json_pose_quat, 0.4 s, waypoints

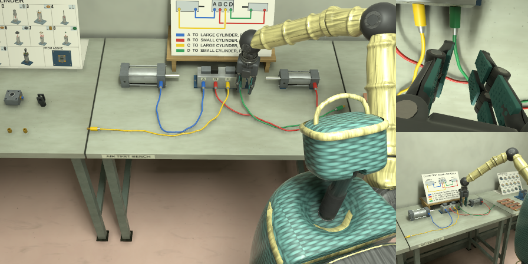R 786 -107 94, 1 0 -100, -53 -85 -1, 32. Base. Camera -388 500 1476, 58 -20 -79, -32 -95 1
{"arm": {"position": [0.786, -0.107, 0.094], "rotation": [0.003, -0.961, 0.278, -0.003], "gripper": 0.032}, "base": [0.000, 0.000, 0.000]}

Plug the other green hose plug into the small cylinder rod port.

{"arm": {"position": [0.723, -0.237, 0.095], "rotation": [-0.001, -0.894, 0.448, 0.002]}, "base": [0.000, 0.000, -0.001]}
